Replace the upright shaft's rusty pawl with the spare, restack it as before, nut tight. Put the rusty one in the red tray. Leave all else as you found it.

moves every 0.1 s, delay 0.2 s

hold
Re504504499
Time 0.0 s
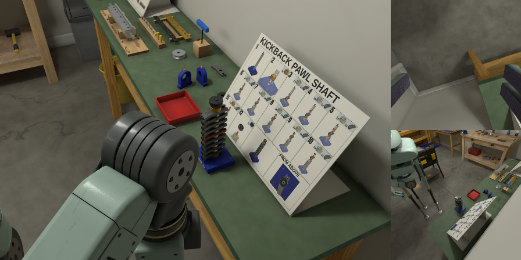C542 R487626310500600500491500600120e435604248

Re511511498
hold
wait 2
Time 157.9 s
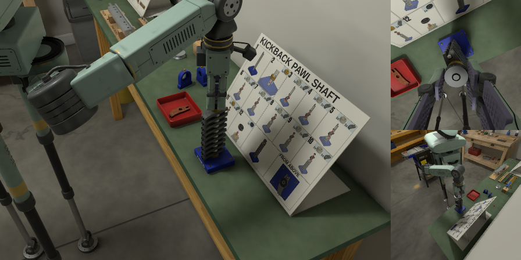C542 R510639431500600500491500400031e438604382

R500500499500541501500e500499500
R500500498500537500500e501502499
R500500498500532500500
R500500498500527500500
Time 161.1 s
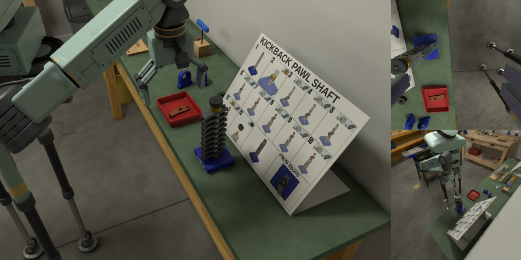C542 R485626419500600500407501464120e418606373

hold
hold
hold
hold
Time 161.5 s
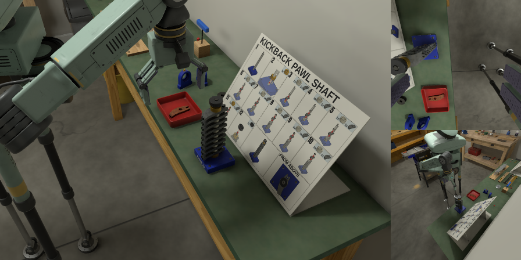C542 R485626419500600500407500464120e418606373

hold
hold
hold
hold
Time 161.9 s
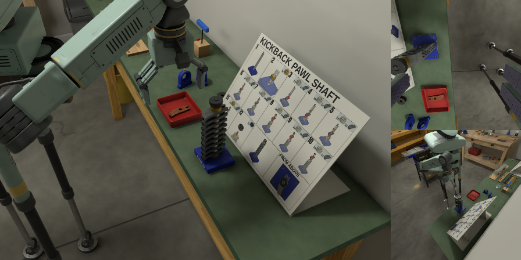C542 R485626419500600500407500464120e418606373

done
